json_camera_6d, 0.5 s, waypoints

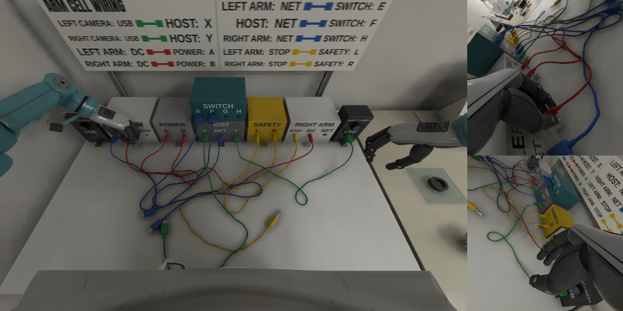R 359 12 446, 0 57 82, -77 -53 36, 28, tips 16 25 124, 24 68 125, 7 69 125. L -366 -57 647, -1 53 85, -100 0 -1, 8, tips 15 -34 124, 24 -57 125, 6 -58 125. Base. Head 0 55. Camera 547, 0 -57 -82
{"right": {"position": [0.359, 0.012, 0.446], "rotation": [-0.640, 0.631, -0.439, -0.769, -0.528, 0.362], "gripper": 0.028, "thumb": [0.016, 0.025, 0.124], "index": [0.024, 0.068, 0.125], "middle": [0.007, 0.069, 0.125]}, "left": {"position": [-0.366, -0.057, 0.647], "rotation": [0.003, 0.850, -0.526, -1.000, -0.001, -0.008], "gripper": 0.008, "thumb": [0.015, -0.034, 0.124], "index": [0.024, -0.057, 0.125], "middle": [0.006, -0.058, 0.125]}, "base": [0.000, 0.000, 0.000], "head": [0.001, 0.965]}

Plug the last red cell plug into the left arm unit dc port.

{"right": {"position": [0.359, 0.012, 0.446], "rotation": [-0.640, 0.631, -0.439, -0.769, -0.528, 0.362], "gripper": 0.027, "thumb": [0.016, 0.026, 0.124], "index": [0.024, 0.068, 0.125], "middle": [0.007, 0.069, 0.125]}, "left": {"position": [-0.366, -0.060, 0.646], "rotation": [0.003, 0.849, -0.528, -1.000, -0.001, -0.007], "gripper": 0.001, "thumb": [0.019, -0.064, 0.112], "index": [0.021, -0.041, 0.119], "middle": [0.006, -0.044, 0.118]}, "base": [0.000, 0.000, 0.000], "head": [0.001, 0.965]}
